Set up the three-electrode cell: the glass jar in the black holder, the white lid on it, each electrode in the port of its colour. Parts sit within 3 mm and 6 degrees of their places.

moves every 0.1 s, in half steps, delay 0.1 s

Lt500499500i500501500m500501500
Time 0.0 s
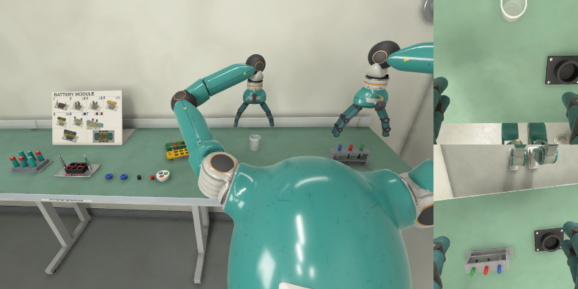C531 R610593417500600500401500515126t500425646i512574647m488574647e659539361 L532607472500600500599500485126t500575645i512426647m488426647e466574447

L501502506t500491500i500509500m500509500
L503506514t500488500i500512500m500512500e502496499
L506514526t500489500i500511500m500511500e509490500
L508516538t500491500i500511500m500511500e514490502
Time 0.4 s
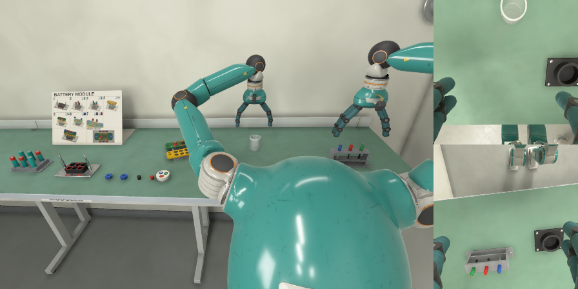C531 R610593417500600500401500515126t500425646i512574647m488574647e659539361 L532608474500600500599500485113t500566646i512436647m488436647e467573447

L510520551t500493500i500511500m500511500e523492506
L514524563t500494500i500510500m500510500e529496508
L515526566t500494500i500504500m500504500
L513526565t500494500i500503500m500503500
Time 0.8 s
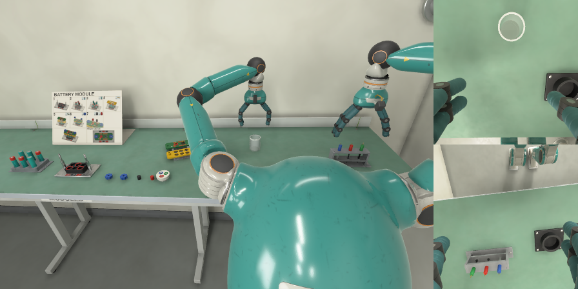C531 R610593417500600500401500515126t500425646i512574647m488574647e659539361 L535613487500600500599500485091t500556646i512448647m488448647e474572449

L513526565t500498500i500505500m500505500
L514528567t500501500i500502500m500502500
L514534563t500501500
L512542550t500489500i500507500m500507500
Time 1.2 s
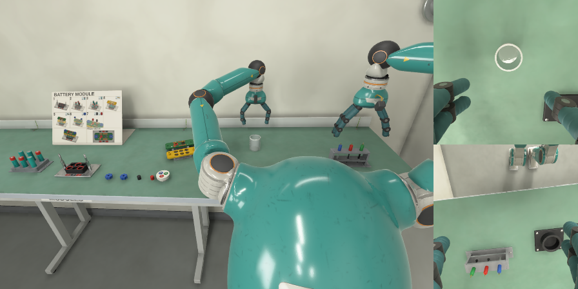C531 R610593417500600500401500515126t500425646i512574647m488574647e659539361 L537618500500600499599500485087t500554646i512451647m488451647e481575452

L507546532t500497500i500499500m500499500
L505546513
L502542504
L500534500
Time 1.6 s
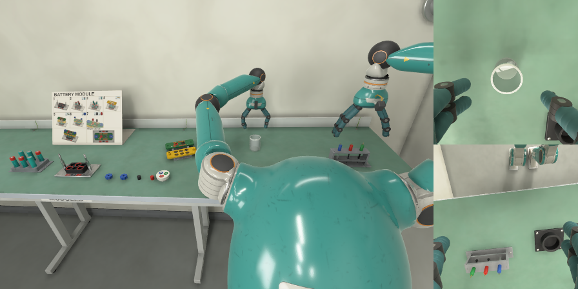C531 R610593417500600500401500515126t500425646i512574647m488574647e659539361 L539629506500600500599500485083t500551646i512451647m488451647e486581454

L498522501
hold
hold
L500500500
L500506500t500496500i500504500m500504500
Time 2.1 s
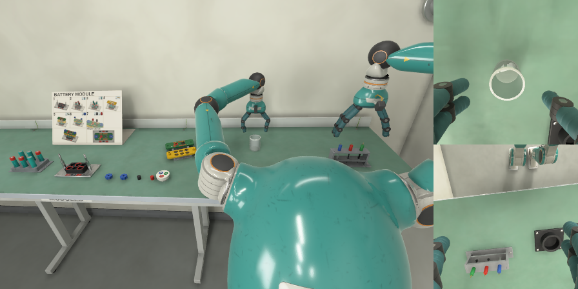C531 R610593417500600500401500515126t500425646i512574647m488574647e659539361 L539632506500600500599500485084t500551646i512450647m488450647e485583455

L500512500
L499520498i500504500m500504500
L499526498t500498500i500504500m500504500
L501534497t500498500
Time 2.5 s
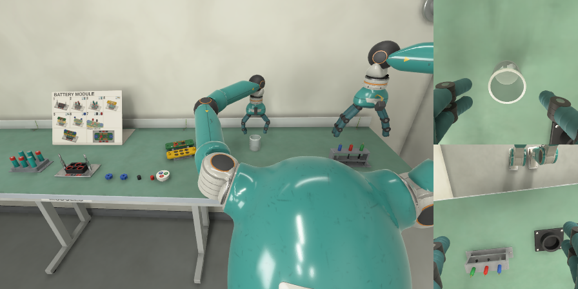C531 R610593417500600500401500515126t500425646i512574647m488574647e659539361 L539635506500600500599500485077t500548646i512454647m488454647e485584455

L504538498t500502500i500500499m500500499
L504536498t500495500i500505500m500505500
L501530497t500498500i500501500m500501500
L502522499t500494499i500505500m500505500
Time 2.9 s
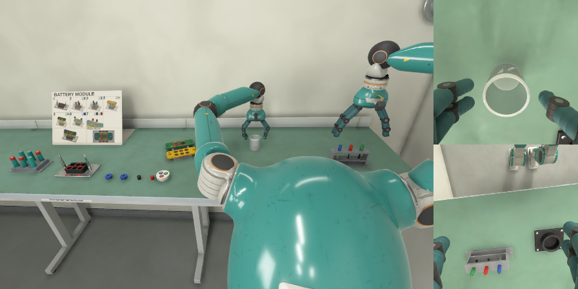C531 R610593418500600500401500515126t500425646i512574647m488574647e659539361 L539643505500600500599500485071t500545646i512457647m488457647e483588455

L500516500t500500499i500499500m500499500
L500510500
Lt500502500
hold
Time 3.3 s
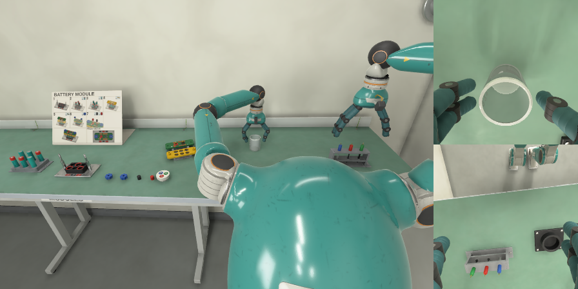C531 R610593417500600500401500515126t500425646i512574647m488574647e659539361 L539646505500600500599500485071t500545645i512457647m488457647e483589456

Li500499500m500499500
Lt500495500i500504500m500504500
Lt500488500i500512500m500512500
Lt500488500
Lt500488500i500512500m500512500
Lt500496499i500503499m500503499
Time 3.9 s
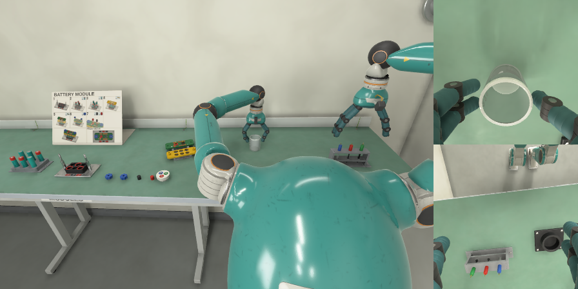C531 R610593417500600500401500515126t500425646i512574647m488574647e659539361 L539645505500600500599500485054t500536645i512465647m488465647e483589456

Lt500491498i500506499m500506499
Lt500484496i500510498m500511498
Lt500484496i500512498m500512498
Lt500482496i500514497m500515497
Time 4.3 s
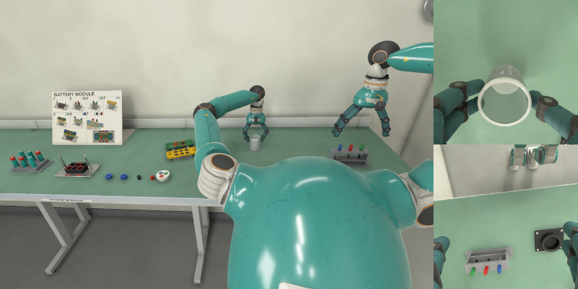C531 R610593417500600500401500515126t500425646i512574647m488574647e659539361 L539646505500600500599500485046t500532645i512469646m488468646e483589456

Li500514497
Lm500515497
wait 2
L500490500
L502480499
L503470501
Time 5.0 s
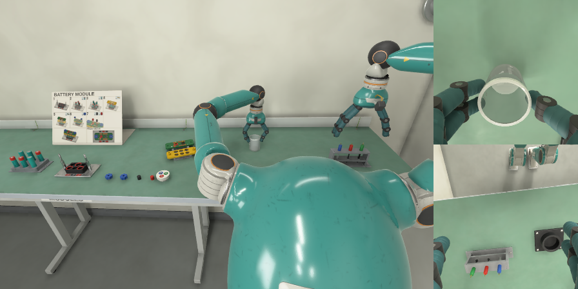C531 R610593418500600500401500515126t500425646i512574647m488574647e659539361 L539644505500600500599500485046t500532645i512469646m488469647e483588455

L502462499
L505454497
L508450494
L514460484
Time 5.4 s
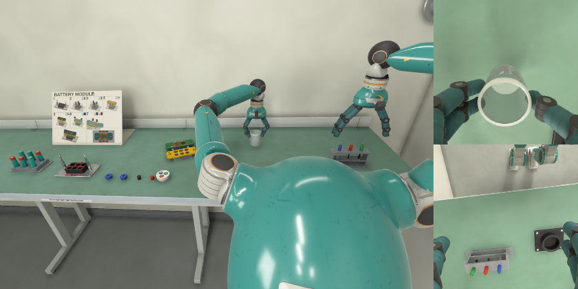C531 R610593418500600500401500515126t500425646i512574647m488574647e659539361 L540636505500600500599500485046t500532645i512469646m488469647e485584455

L519470475
L528482466
L535490458
L539496453e508486498
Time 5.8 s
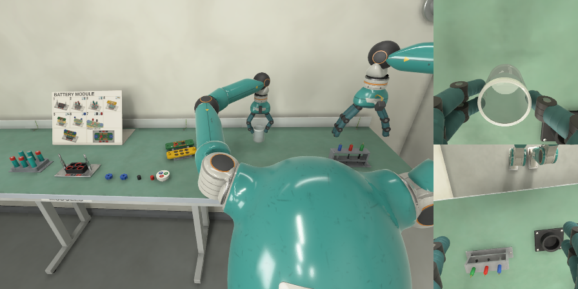C531 R610593417500600500401500515126t500425646i512574647m488574647e659539361 L545630499500600500599500485046t500532645i512469646m488469647e486582455

L539498453
L537498454
L537500453
L537498453
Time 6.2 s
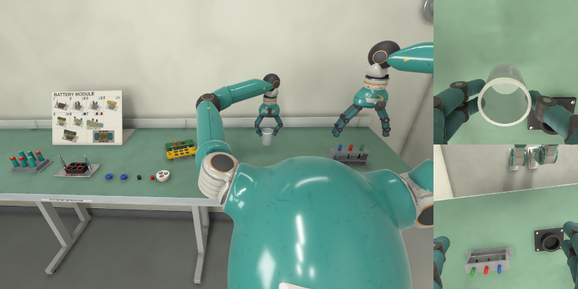C531 R610593417500600500401500515126t500425646i512574647m488574647e659539361 L553630489500600500599500485046t500532645i512469646m488469647e488580454

L537498453
L537500454
L540502455
L542498454
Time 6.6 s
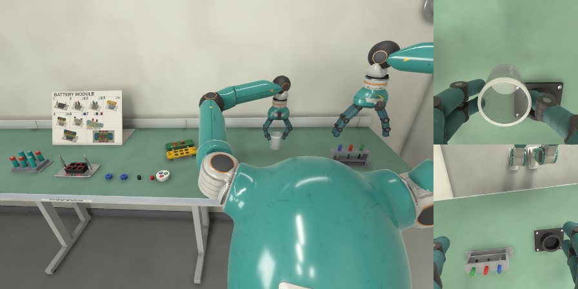C531 R610593417500600500401500515126t500425646i512574647m488574647e659539361 L561630479500600500599500485046t500532645i512469646m488469647e492579454

L539496453
L539496453
L537498454
L537500454
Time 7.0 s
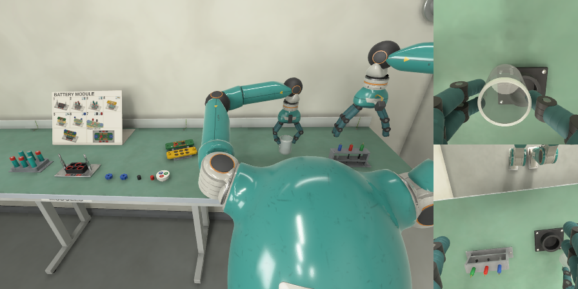C531 R610593417500600500401500515126t500425646i512574647m488574647e659539361 L569629470500600500599500485046t500532645i512469646m488469647e496578454

L535502458
L523512470
L510522484
L502524495
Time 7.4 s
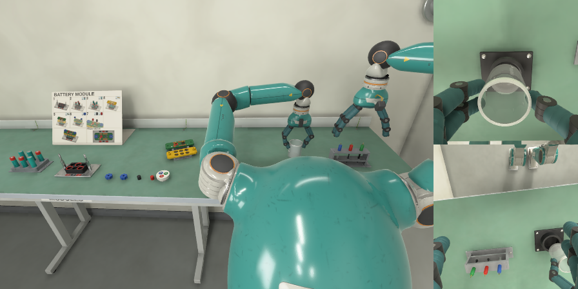C531 R610593417500600500401500515126t500425646i512574647m488574647e659539361 L576631461500600500599500485046t500532645i512469646m488469647e502578454

L500520500
L500512500
hold
hold
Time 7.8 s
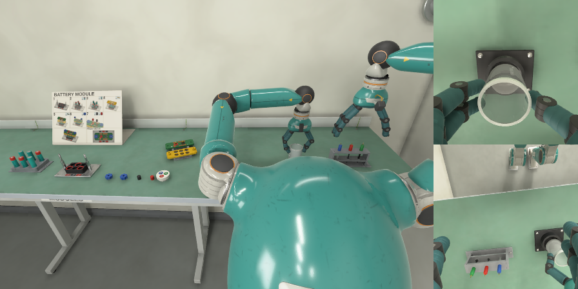C531 R610593418500600500401500515126t500425646i512574647m488574647e659539361 L576635461500600500599500485046t500532645i512469646m488469647e502580454

hold
L500502500
L500504500
L498506501
L498508501
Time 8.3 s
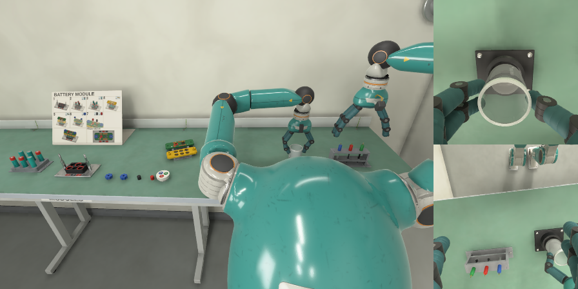C531 R610593417500600500401500515126t500425646i512574647m488574647e659539361 L576635461500600500599500485046t500532645i512469646m488469647e502580455

L500512500
L500512500
L500512500
L500510500
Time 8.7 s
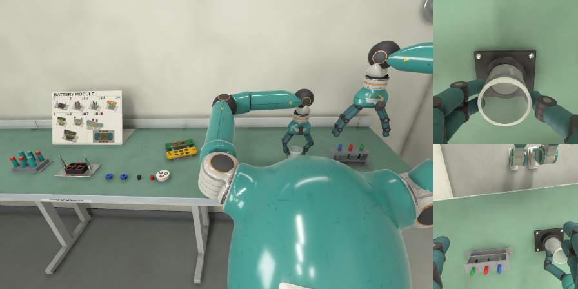C531 R610593417500600500401500515126t500425646i512574647m488574647e659539361 L576638461500600500599500485046t500532645i512469646m488469647e502582455

L499508498
L499506498
hold
hold
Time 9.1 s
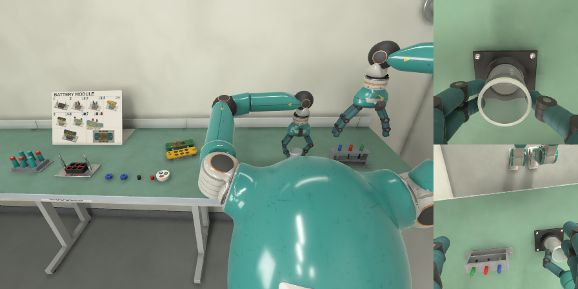C531 R610593417500600500401500515126t500425646i512574647m488574647e659539361 L576639461500600500599500485046t500532645i512469646m488469647e502582455

hold
L501502502
L501504502
L501506502
L500508500
L500512500
